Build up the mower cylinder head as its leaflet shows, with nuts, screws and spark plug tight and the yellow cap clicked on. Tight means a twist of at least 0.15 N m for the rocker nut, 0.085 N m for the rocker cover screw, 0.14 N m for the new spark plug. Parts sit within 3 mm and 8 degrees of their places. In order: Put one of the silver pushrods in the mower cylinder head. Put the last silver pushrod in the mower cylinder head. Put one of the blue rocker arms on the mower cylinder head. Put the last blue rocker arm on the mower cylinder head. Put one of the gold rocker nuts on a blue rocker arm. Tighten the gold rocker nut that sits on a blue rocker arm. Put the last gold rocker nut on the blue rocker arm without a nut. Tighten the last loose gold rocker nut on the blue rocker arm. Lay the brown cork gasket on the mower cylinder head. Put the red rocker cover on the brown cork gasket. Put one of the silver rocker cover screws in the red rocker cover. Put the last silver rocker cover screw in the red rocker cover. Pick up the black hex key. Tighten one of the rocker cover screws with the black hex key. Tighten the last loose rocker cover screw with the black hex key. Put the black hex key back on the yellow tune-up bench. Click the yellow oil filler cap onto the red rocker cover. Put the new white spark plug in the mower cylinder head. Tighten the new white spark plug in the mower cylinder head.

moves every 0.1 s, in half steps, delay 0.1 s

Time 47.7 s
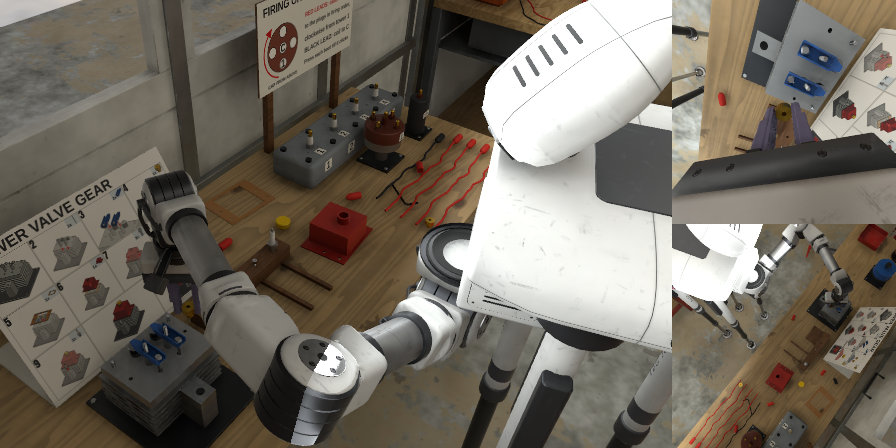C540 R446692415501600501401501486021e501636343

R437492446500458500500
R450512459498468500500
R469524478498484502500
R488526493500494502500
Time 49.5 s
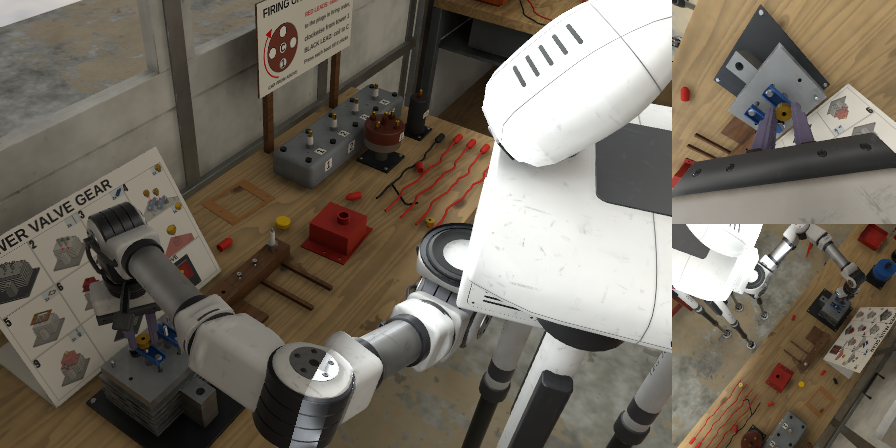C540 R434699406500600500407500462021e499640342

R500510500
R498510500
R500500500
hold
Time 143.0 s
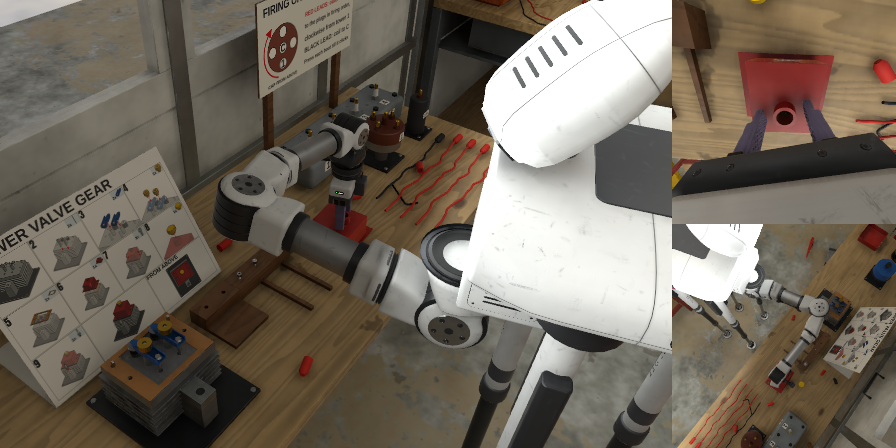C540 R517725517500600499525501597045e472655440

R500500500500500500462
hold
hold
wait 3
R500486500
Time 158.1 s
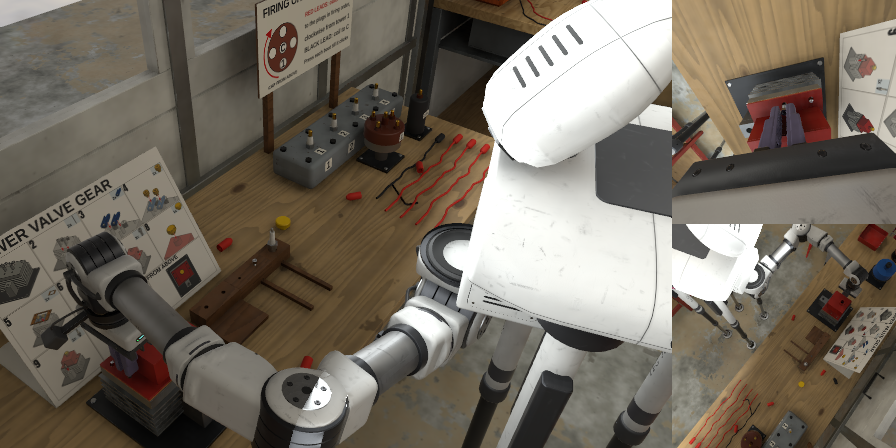C540 R429706398501600500417501556008e498648340

R500508500
R500506500
R500506500
R500506500
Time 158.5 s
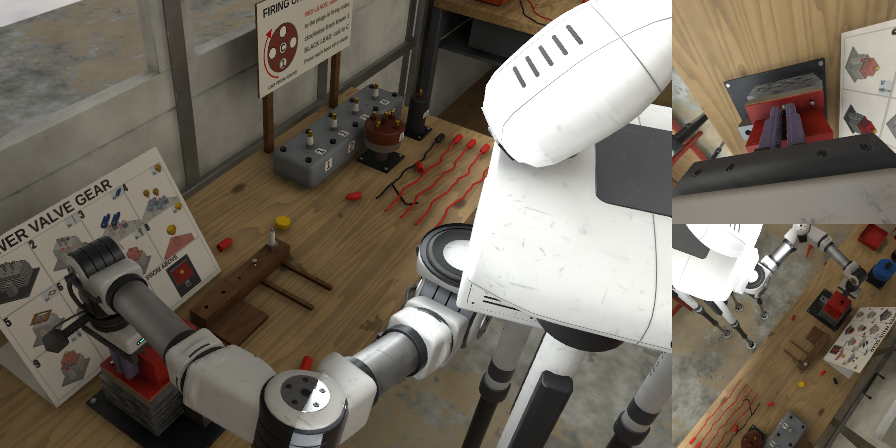C540 R429708398501600500417501556008e498649340

R500506500
R500506502
R500506502
R500508500
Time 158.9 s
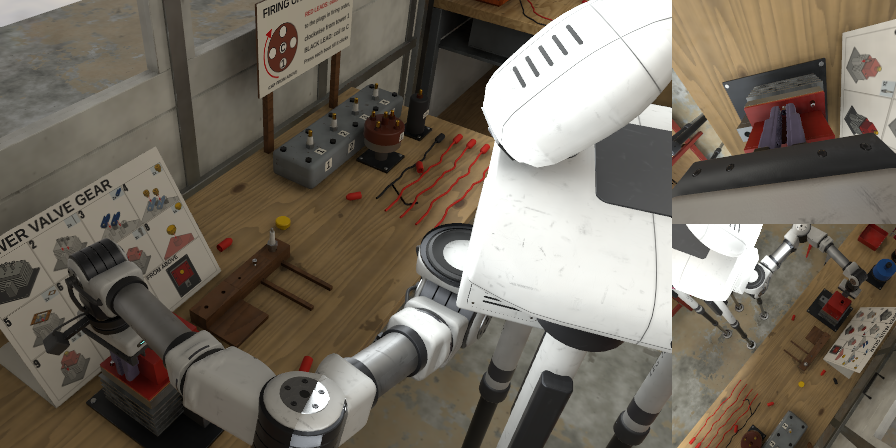C540 R429709398501600500417501556008e498649340

R500510500
R500514500
R500500500
R500500502
hold
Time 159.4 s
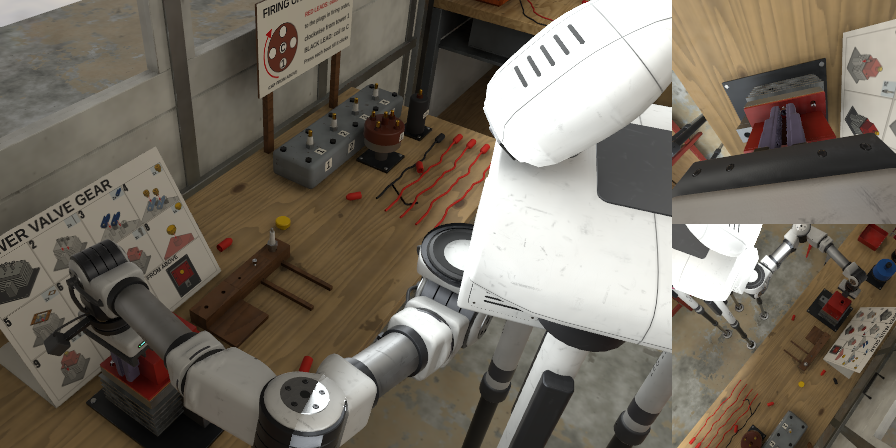C540 R429709398501600500417501556008e498649340

hold
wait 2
R500502502500500500515
R500502502500500500508
hold
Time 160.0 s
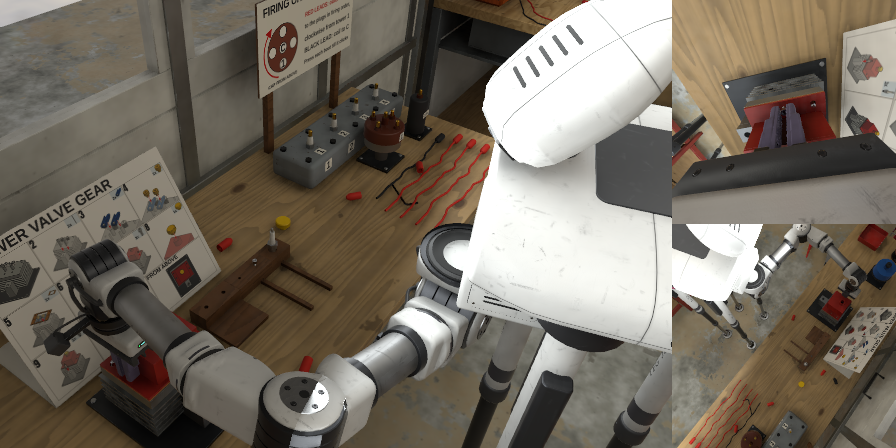C540 R429709398501600500417501556012e498649340

hold
hold
hold
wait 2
R500486500
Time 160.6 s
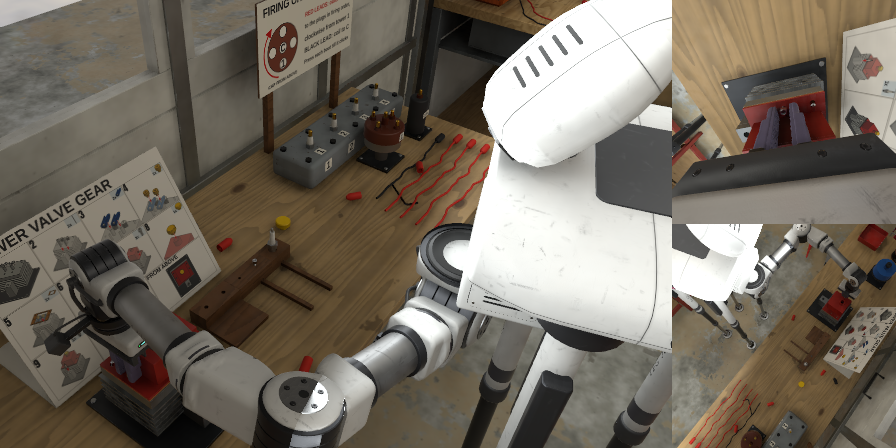C540 R429710398501600500417501556016e498649340

R500468498
R500442498
R502424502500502500500
R505422512500512500500
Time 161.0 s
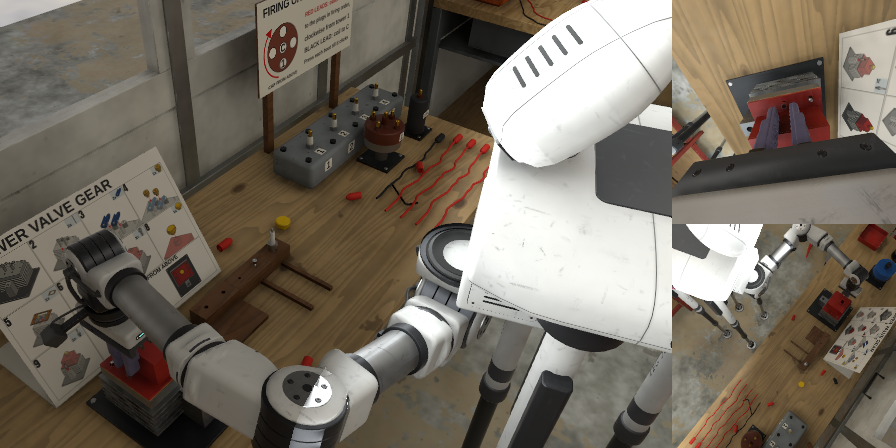C540 R429700398500600500417501556016e499644341

R512434527500526500500
R521454547500546500500
R528472564500564500509
R532488572500574500500
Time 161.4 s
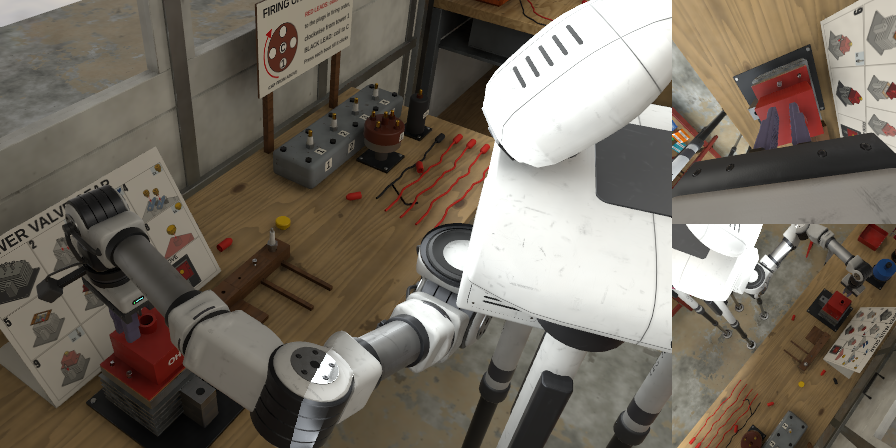C540 R432688406500600500434500575016e497640344

R536500572500576500500
R536512572500576498500
R533518574500576498500
R533522574502576500500
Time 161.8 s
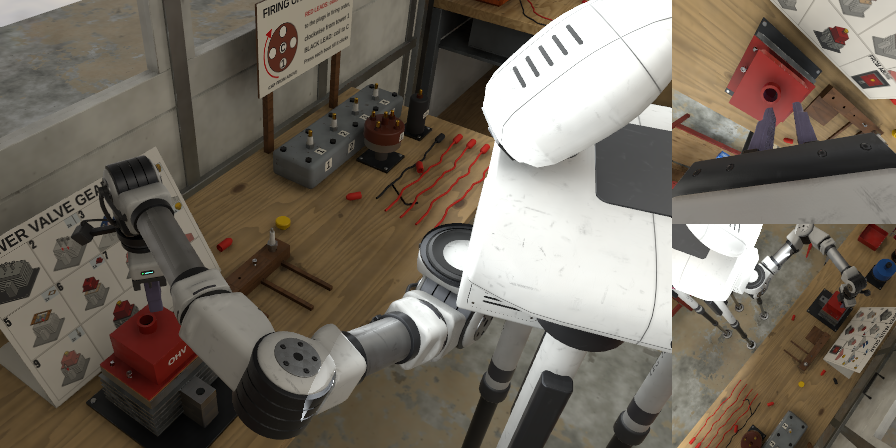C540 R440688421500600499486501599025e491643349

R536526572502576500500e464532528
R536528570500574500500e462534532
R536530570500574500500
R534534570500574500500
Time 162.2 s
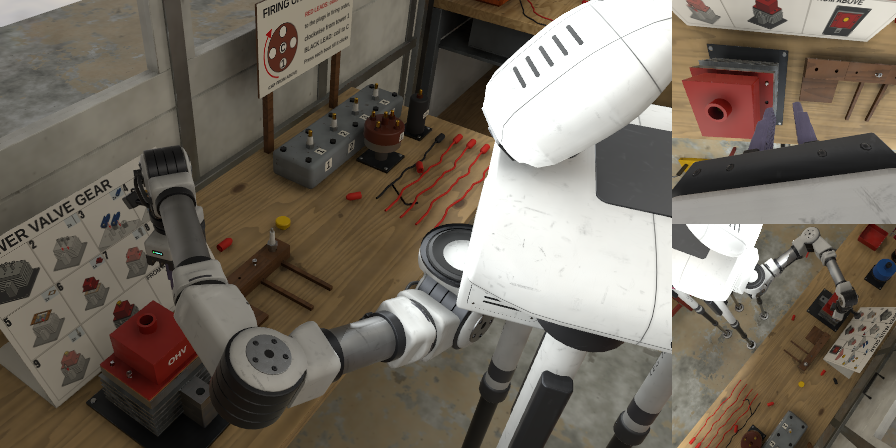C540 R448694437500600499542501591025e483649356

R534536570500574500500
R534536570500574500500
R534534570500574498500
R534532572502574498500
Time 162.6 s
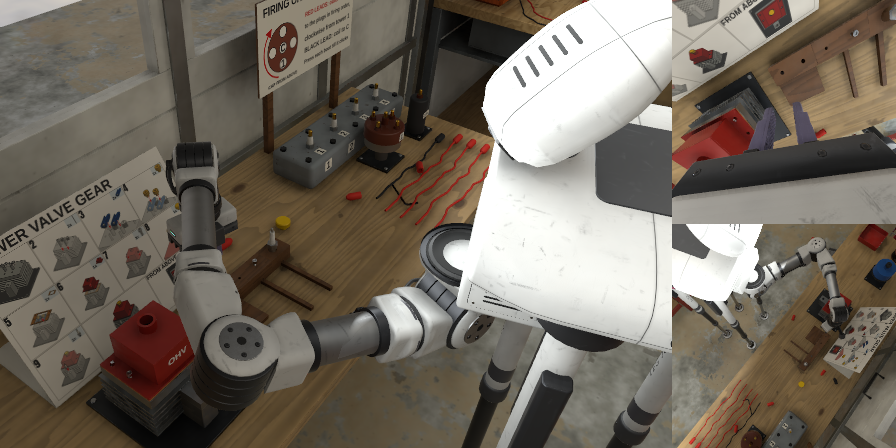C540 R455702452500600499584501554025e475655367

R534534572502574500500
R534536570500574500500
R534534570500574500500
R534534572500574500500
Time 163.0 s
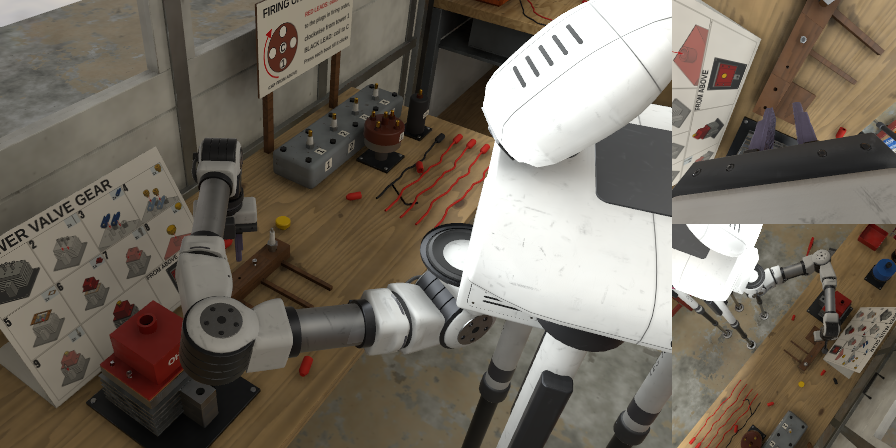C540 R462709467500600499600500501025e469660380

R534538570502572500500
R530544562502562500500
R523548550500550500500
R514542531500532500500
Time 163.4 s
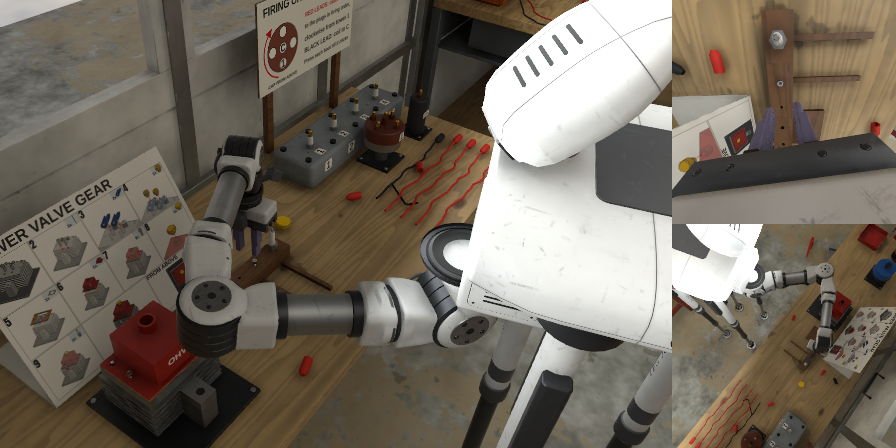C540 R469718482500600500588500453025e465665393

R505532514502514500500
R502518504502504500500
hold
hold
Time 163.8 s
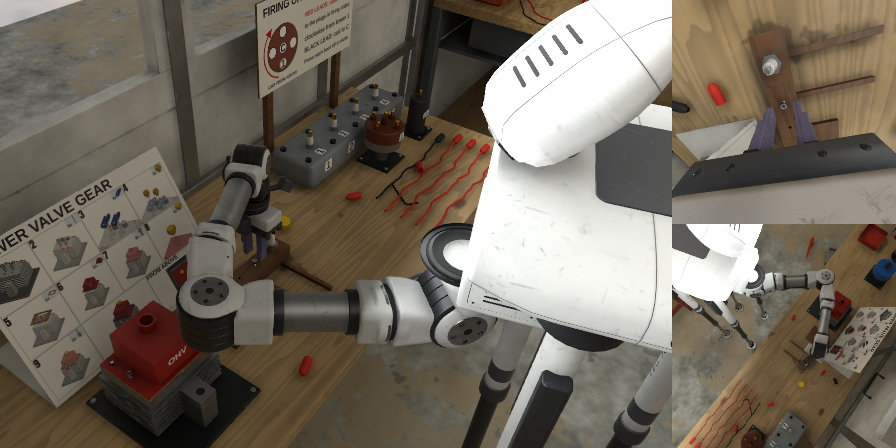C540 R470724485500600500582500443025e465667395

hold
R498508500
R498518502
R500522502
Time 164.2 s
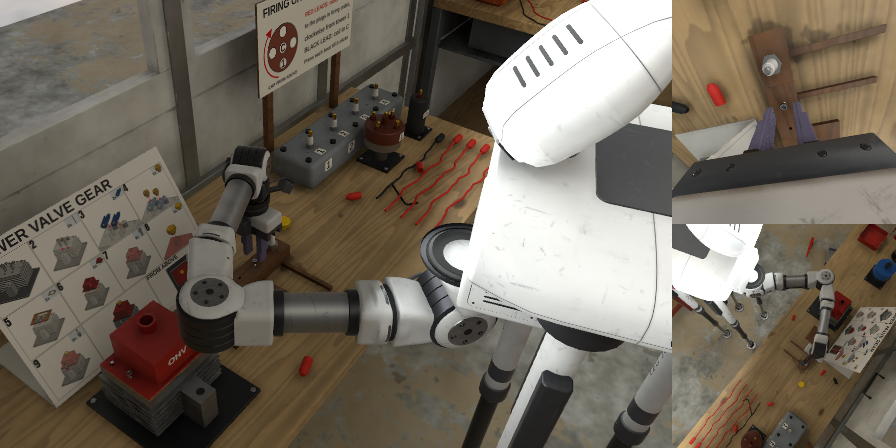C540 R470726485500600500583500444025e465668395

R500520500
R500512500
R500504500e500508502
Re500508502
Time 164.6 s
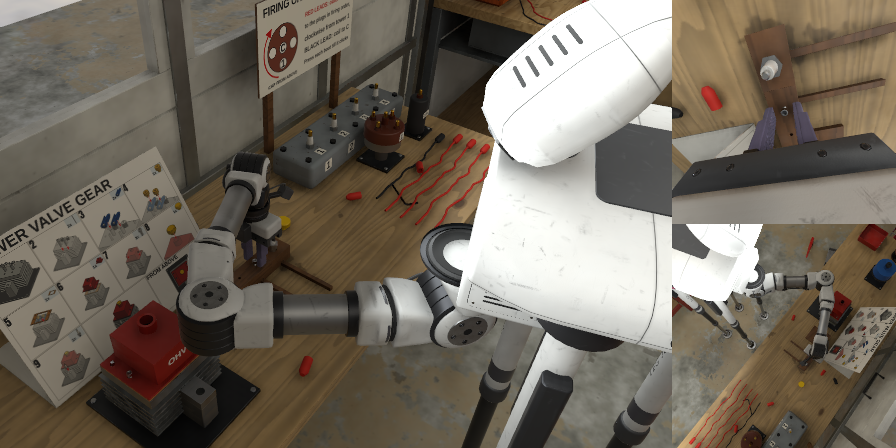C540 R470729485500600500583500444025e465670395

R500500500500500500474
hold
hold
hold
hold
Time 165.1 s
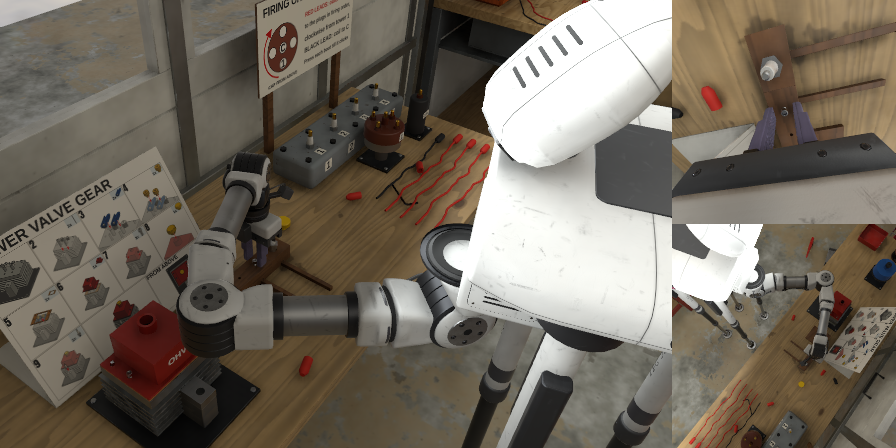C540 R470729485500600500583500444009e465671395

hold
hold
hold
R500486500
R496466494
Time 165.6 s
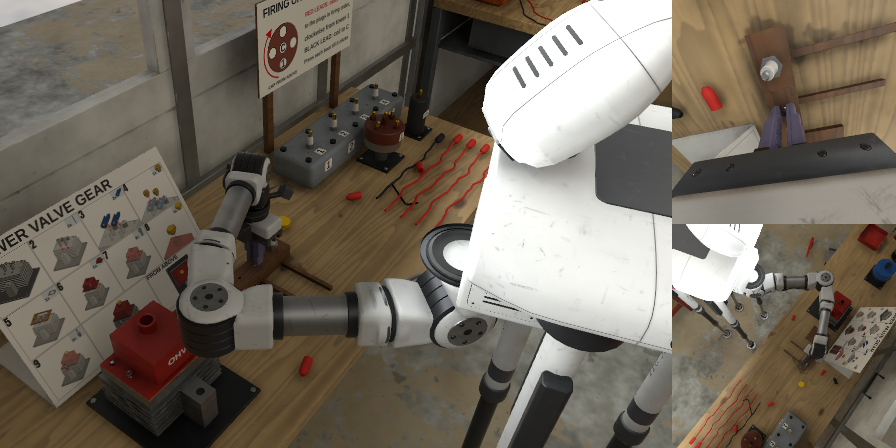C540 R470728485500600500583500444008e465670395

R488444473
R479428447
R469428418
R460434397
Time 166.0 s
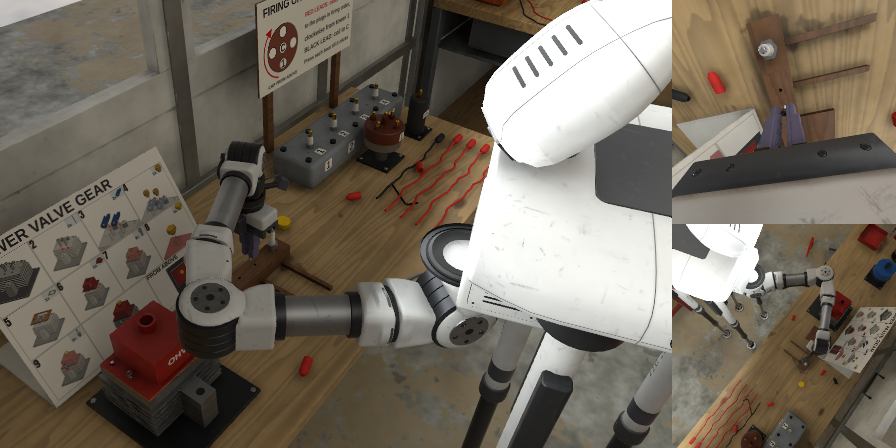C540 R467715477499600501583501444008e467663384

R457442389
R457446385
R455448387e552458407
R455448389e555454417
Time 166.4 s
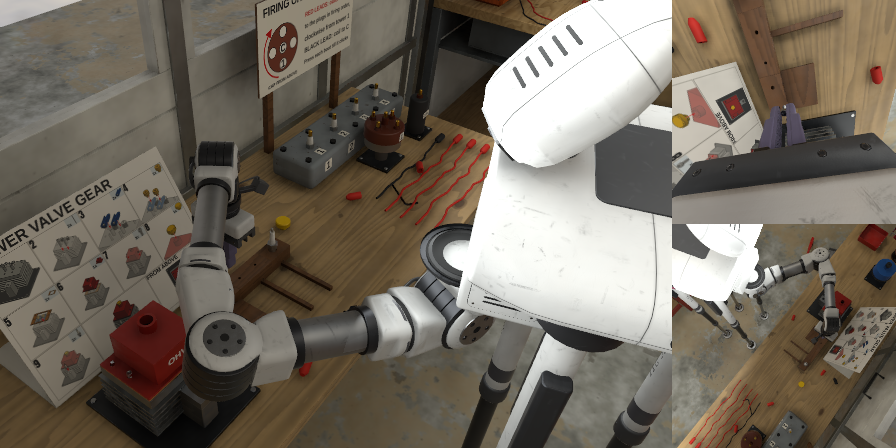C540 R457703453500600501583501444008e477657363

R457450389498498500500e561448426
R459458393e560454436
R465478412
R474504434
